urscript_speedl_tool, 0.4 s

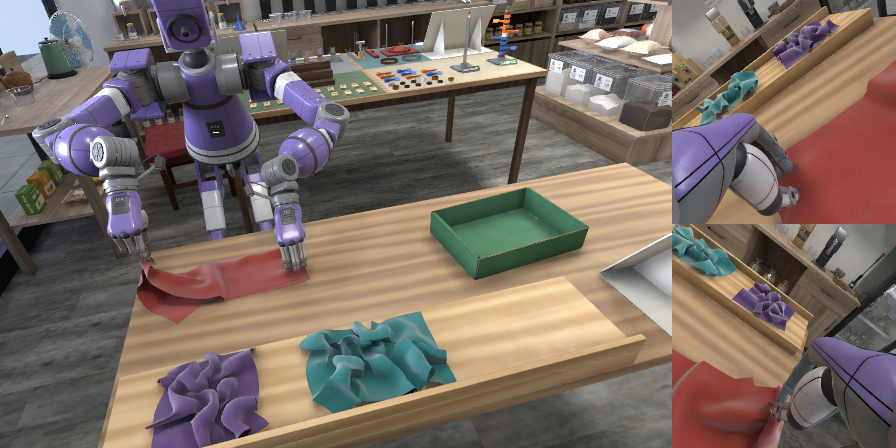R -451 525 691, 0 100 0, 22 0 -97, 0, tips 15 41 123, 16 55 124, 7 45 63, -10 44 55. L -158 633 767, 1 100 -4, -22 4 97, 20, tips 15 -29 124, 21 -64 125, 4 -65 125, -13 -65 122. Base. Camera 658, -4 57 82, 100 7 0

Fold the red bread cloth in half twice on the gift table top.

speedl(in_tool([0.000, 0.000, 0.000, 0.00, 0.00, 0.00]), a=5) # right
rq_move(255) # right
set_thumb([0.000, 0.000, 0.000]) # right
set_index([0.000, 0.000, 0.000]) # right
set_middle([0.000, 0.000, 0.000]) # right
set_ring([0.000, 0.000, 0.000]) # right
speedl(in_tool([0.000, 0.001, 0.026, -0.01, 0.00, 0.00]), a=5) # left
rq_move(144) # left
set_thumb([0.001, 0.010, 0.000]) # left
set_index([0.000, -0.013, 0.000]) # left
set_middle([0.000, -0.011, 0.000]) # left
set_ring([0.000, -0.020, 0.002]) # left
set_base([0.000, 0.000, 0.000])
